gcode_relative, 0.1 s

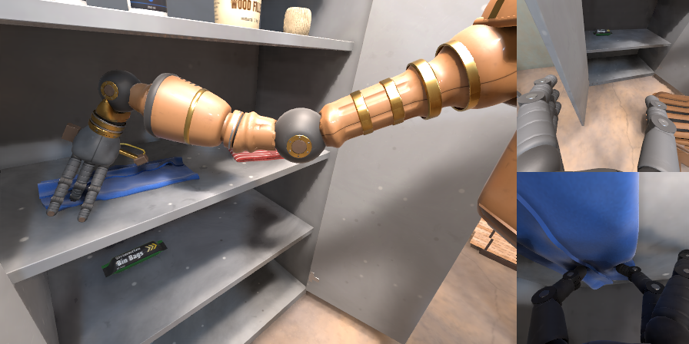R 824 -294 782, 49 14 -86, -40 91 -8, 44, tips 0 -34 145, 23 103 129, 0 28 146, -23 103 129. L 404 342 642, 42 -80 -41, -89 -46 -1, 126, tips 0 76 145, 23 -74 147, 0 -74 147, -23 -74 147. Camera 435 136 1074, 2 -89 -46, -100 -5 7

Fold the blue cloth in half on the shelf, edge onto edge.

T1 G91 G1 X1.3 Y-2.8 Z0.3 A0.5 B-0.1 C0.2 S62.6
T1 M100 (thumb) 0.0 -9.4 0.0
T1 M100 (middle) 0.0 10.9 0.5
